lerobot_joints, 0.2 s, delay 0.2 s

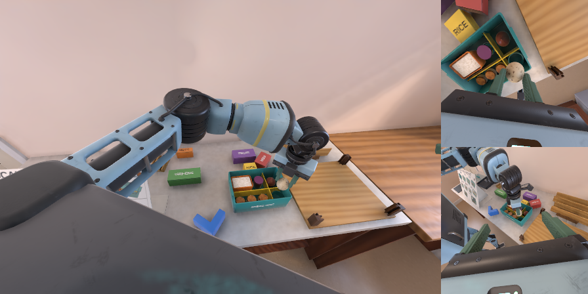R joints 47 72 -12 111 -54 76 -40, 391 -295 1244, 23 83 -50, 97 -26 0, 110. L joints 101 -3 -103 71 -83 79 56, 454 -74 1003, 0 0 -100, -28 -96 0, 36. Torso joints 515. Base. Camera 92 29 1446, 68 26 -68, 36 -93 0
{"right_j1.pos": 46.9, "right_j2.pos": 71.8, "right_j3.pos": -11.6, "right_j4.pos": 111.3, "right_j5.pos": -53.6, "right_j6.pos": 75.9, "right_j7.pos": -39.8, "right_grip.pos": 100, "left_j1.pos": 101.1, "left_j2.pos": -2.9, "left_j3.pos": -103.1, "left_j4.pos": 71.0, "left_j5.pos": -82.5, "left_j6.pos": 78.7, "left_j7.pos": 56.3, "left_grip.pos": 33, "t1.pos": 515.3, "forward.pos": 0.0, "left.pos": 0.0, "turn_left.pos": 0.0}

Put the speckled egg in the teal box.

{"right_j1.pos": 46.7, "right_j2.pos": 71.8, "right_j3.pos": -11.5, "right_j4.pos": 111.3, "right_j5.pos": -53.5, "right_j6.pos": 75.8, "right_j7.pos": -40.0, "right_grip.pos": 100, "left_j1.pos": 100.8, "left_j2.pos": -3.7, "left_j3.pos": -103.2, "left_j4.pos": 70.0, "left_j5.pos": -82.8, "left_j6.pos": 78.4, "left_j7.pos": 56.1, "left_grip.pos": 30, "t1.pos": 515.4, "forward.pos": 0.0, "left.pos": 0.0, "turn_left.pos": 0.0}
